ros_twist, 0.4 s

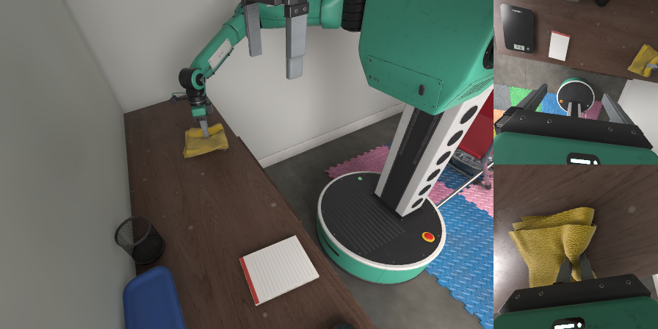R 681 -364 821, 5 13 -99, -29 -95 -13, 16. L 612 96 1213, 1 2 -100, 0 -100 -2, 110. Camera 782 423 1342, -22 -70 -68, -91 40 -12

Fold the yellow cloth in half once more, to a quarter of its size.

right_twist: {linear: {x: 0.004, y: 0.013, z: 0.043}, angular: {x: -0.02, y: 0.02, z: -0.01}}
right_gripper: {position: 0.008}
left_twist: {linear: {x: 0.001, y: -0.001, z: 0.000}, angular: {x: 0.00, y: 0.00, z: 0.00}}
left_gripper: {position: 0.110}
